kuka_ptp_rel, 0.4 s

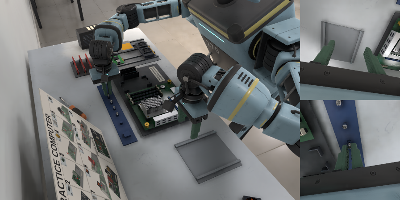R joints 112 23 -84 80 -99 91 -34, 584 -115 35, 0 0 -100, 100 1 0, 8. L joints 116 62 -71 121 96 -104 60, 432 292 153, 1 0 -100, 1 -100 0, 67. Torso joints 358. Base. Camera 739 734 732, -29 -69 -66, -92 40 -2

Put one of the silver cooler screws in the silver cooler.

R: PTP_REL {A1 3.37, A2 0.21, A3 1.91, A4 1.77, A5 2.61, A6 3.91, A7 1.46}
R: GRIP(5.7)
